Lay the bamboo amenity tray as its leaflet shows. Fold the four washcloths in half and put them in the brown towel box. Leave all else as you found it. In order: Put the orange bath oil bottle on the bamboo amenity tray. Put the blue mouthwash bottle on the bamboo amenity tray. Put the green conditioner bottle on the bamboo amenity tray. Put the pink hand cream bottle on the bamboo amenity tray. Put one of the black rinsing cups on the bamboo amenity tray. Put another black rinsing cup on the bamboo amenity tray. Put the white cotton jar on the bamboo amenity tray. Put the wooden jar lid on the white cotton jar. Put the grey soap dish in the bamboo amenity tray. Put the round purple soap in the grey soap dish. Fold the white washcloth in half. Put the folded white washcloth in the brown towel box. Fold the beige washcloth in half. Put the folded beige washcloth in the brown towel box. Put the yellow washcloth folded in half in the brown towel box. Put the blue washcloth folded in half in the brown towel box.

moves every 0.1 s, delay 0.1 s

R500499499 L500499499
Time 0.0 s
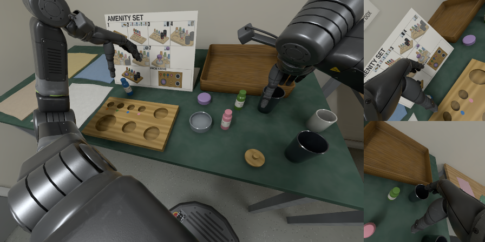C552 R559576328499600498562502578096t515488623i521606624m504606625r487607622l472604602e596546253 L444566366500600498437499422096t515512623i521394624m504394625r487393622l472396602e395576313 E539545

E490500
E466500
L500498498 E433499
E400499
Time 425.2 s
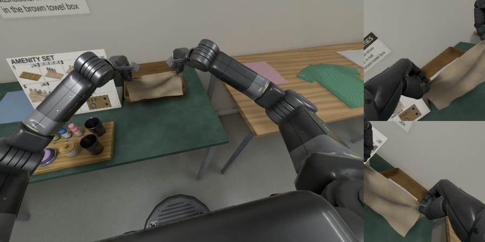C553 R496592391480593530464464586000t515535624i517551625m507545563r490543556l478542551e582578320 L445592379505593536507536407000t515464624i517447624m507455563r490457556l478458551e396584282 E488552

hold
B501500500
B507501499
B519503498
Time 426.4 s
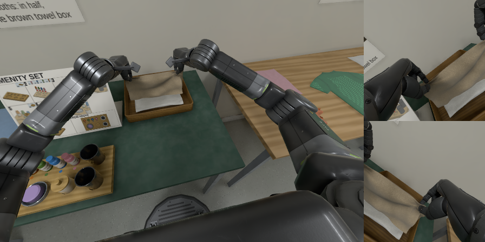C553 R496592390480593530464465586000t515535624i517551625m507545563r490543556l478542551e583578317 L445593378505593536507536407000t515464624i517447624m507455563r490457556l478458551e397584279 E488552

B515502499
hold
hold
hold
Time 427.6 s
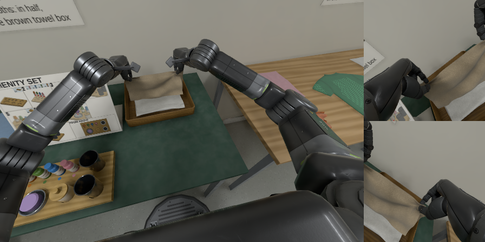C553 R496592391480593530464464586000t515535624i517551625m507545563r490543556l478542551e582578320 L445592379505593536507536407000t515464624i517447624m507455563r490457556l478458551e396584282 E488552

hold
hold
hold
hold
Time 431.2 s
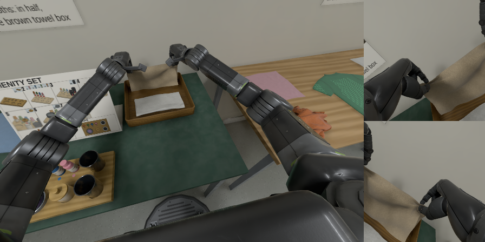C553 R489598418471585543464449578000t515536624i517551625m507545563r490543556l478542550e568581323 L439599405496585553513553416000t515463623i517447624m507455563r490457556l478458551e407586289 E488552

R496512517 L495509517504500501500
R497512515502501501500 L497511515503500500500
R497511512 L497511512
R497512509 L498510509
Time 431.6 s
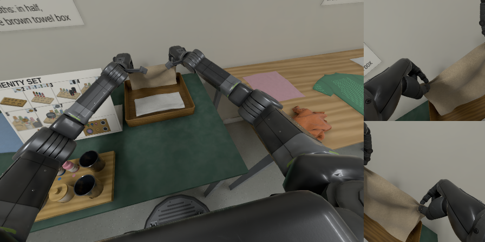C553 R488604425470583546465445576000t515536624i517551625m507545563r490543556l478542551e562581323 L437604412496583556513556418000t515463623i517447624m507455563r490457556l478458551e412586291 E488552

R498511507501500500500 L498510506
R499509504 L499509504
R499507503 L499508503
R499506502 L499505502
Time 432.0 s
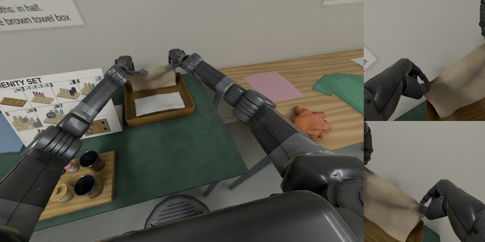C553 R487608428470583547465445576000t515536624i517551625m507545563r490543556l478542551e557581324 L437608416496583556513556418000t515463623i517447624m507455563r490457556l478458551e415587292 E488552

R500503501 L500503500
L500500499
hold
hold
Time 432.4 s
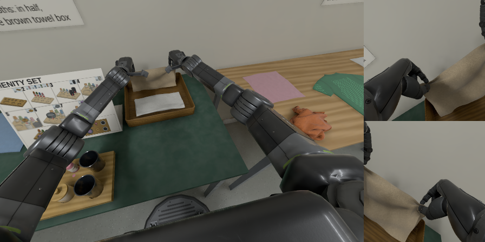C553 R487610429470583547465444576000t515536624i517551625m507545563r490543556l478542551e555581324 L436610416496583556513556418000t515463623i517447624m507455563r490457556l478458551e416587293 E488552

hold
R500499498
R500499497 L500498499
hold
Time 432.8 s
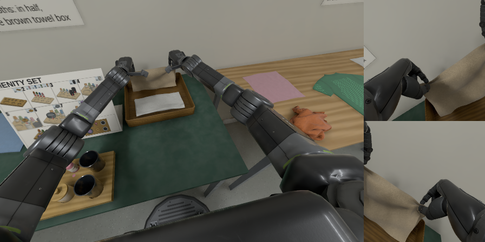C553 R487610429470583547465444576000t515536624i517551625m507545563r490543556l478542550e555581324 L436610416496583556513556418000t515463623i517447624m507455563r490457556l478458551e416587293 E488552

hold
hold
hold
hold
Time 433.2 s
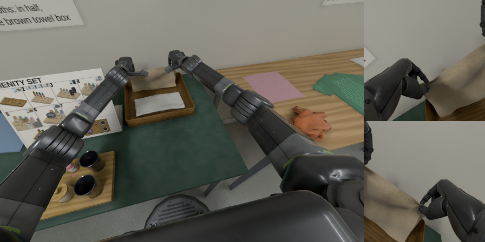C553 R487610429470583547465444576000t515536624i517551625m507545563r490543556l478542551e555582324 L436610416496583556513556418000t515463623i517447624m507455563r490457556l478458551e416587293 E488552

hold
hold
R501501498 L500501498
R503505497 L501505498
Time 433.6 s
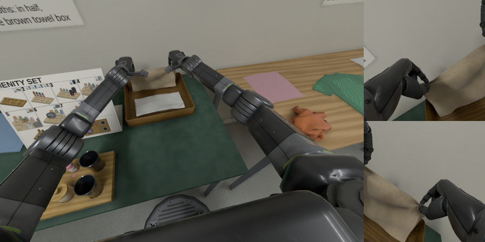C553 R487610429470583547465444576000t515536624i517551625m507545563r490543556l478542550e555582324 L436610416496583556513556418000t515463623i517447624m507455563r490457556l478458551e416587293 E488552

R504509495499500500500 L502509496
R504511493 L503510494499500500500
R504510489498500499500 L504510490498500500500
R504509486497500499500 L505509486497500500500
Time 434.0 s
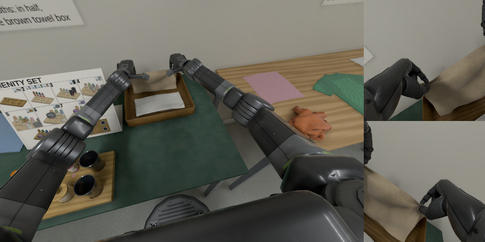C553 R488614427470583546465445576000t515536624i517551625m507545563r490543556l478542550e557584323 L437614415496583556513556418000t515463623i517447624m507455563r490457556l478458551e417589292 E488552

R504507482496500498500e514505497 L505507483496500499500
R504505481496500498500 L504505482496500499500
R504504480497500498500 L504505481496500499500e490504493
R503505481497500499500 L505505481496500500500e490503493
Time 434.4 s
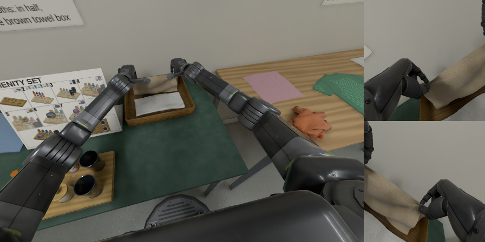C553 R490618420472586542464450579000t515536624i517551625m507545563r490543556l478542550e562587321 L439617408497586551513551415000t515463623i517447624m507455563r490457556l478458551e414592289 E488552

R504505482497499499500 L504505481496500500500
R506506483497499499500 L505507482497500499500
R506506483497500499500 L505507483497500499500
R505508483497500498500 L506507482497500499500
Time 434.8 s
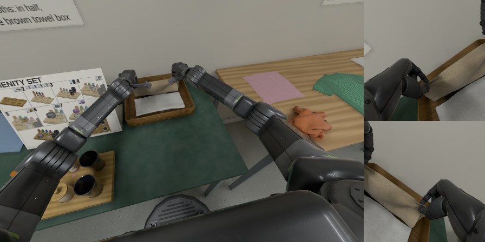C553 R492620413473588538463454581000t515536624i517551625m507545563r490543556l478542550e568590319 L441620401497588547514547413000t515463623i517447624m507455563r490457556l478458551e410594286 E488552

R504509483496500498500 L506507482496500500500
R504510483496500498500 L504508483496500500500
R503510484496500499500 L504510484496500499500
R503509484497500499500 L504511485496500499500
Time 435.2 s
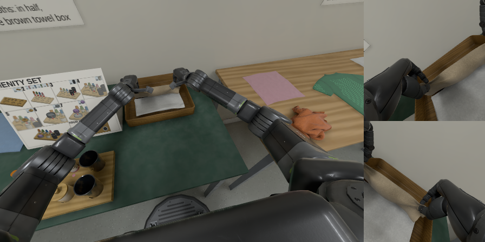C553 R494624407476591534462459583000t515535624i517551625m507545563r490543556l478542550e572592317 L443624394498590543514542411000t515463623i517447624m507455563r490457556l478458551e408597283 E488552

R504510484496500498500 L504510486496500499500
R505510484496500498500i502487495 L503512486495500499500
R504511485496500498500 L503513486495500499500
R503512486496500498500 L503513486496500500500
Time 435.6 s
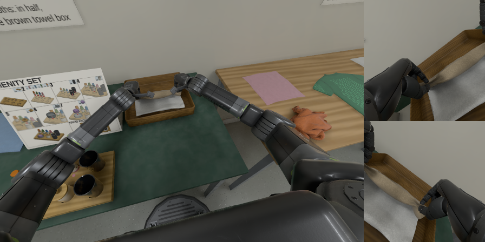C553 R495629401478593529462464585000t515535624i517551625m507545563r490543556l478542550e575594314 L444629389499593537515537408000t515464624i517447624m507455563r490457556l478458551e407599280 E488552

R503512487496499498500t502517494 L503513487495500500500
R503513486495499498500e505499498 L503512487495500499500
R503513487495500498500e504500498 L503511488495500499500
R503512488496500498500e502501498 L504512487496500499500
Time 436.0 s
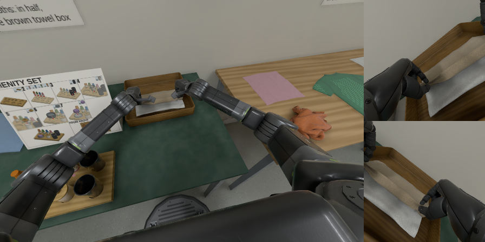C553 R497635395480595523460470587000t515535624i517550625m507545563r490543556l478542551e577596313 L446635383500595531515530406000t515464624i517447624m507455563r490457556l478458551e407601278 E488552

R502512490496500498500e502503498 L504511489496500499500
R502509492497500498500e501502499 L503510491497500500500e498501498
R502508493498500499500e501502499 L501508492497500500500
R502507493498500499500 L500506493
